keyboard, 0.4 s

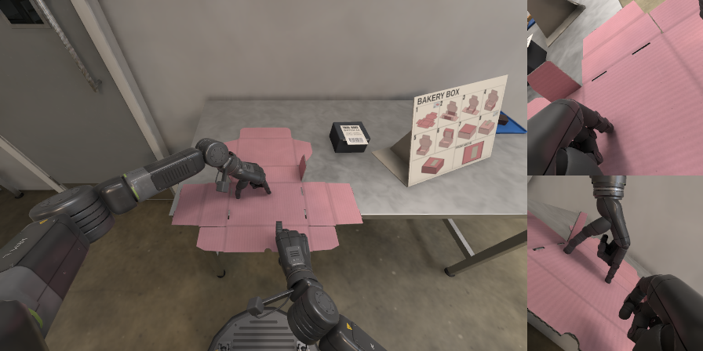R 47 574 239, -7 88 48, -12 -48 87, 26, tips 16 18 107, 16 75 107, 6 44 74, -10 41 66, -22 39 60. L -32 583 417, 0 100 1, -98 0 -18, 63, tips 16 7 124, 15 -99 126, 6 -44 74, -10 -40 66, -22 -39 59. Base. Head 0 48. Camera 1398, 0 76 65, 100 0 0

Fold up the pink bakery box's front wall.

R> f21 w1 x1 L> a2 f4 s1 j1 x16 index 0 -2 0
